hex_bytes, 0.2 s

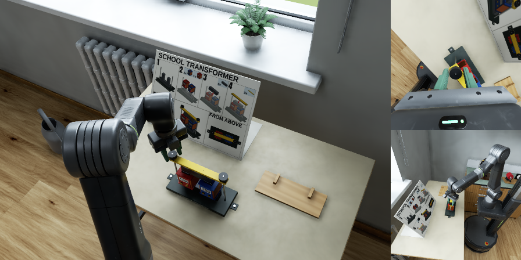R -166 946 687, 0 100 1, 87 -1 50, 36. Base. Camera 1110, -8 77 64, 100 10 0

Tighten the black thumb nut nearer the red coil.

8008047FC80F80C2D4ACA800800800
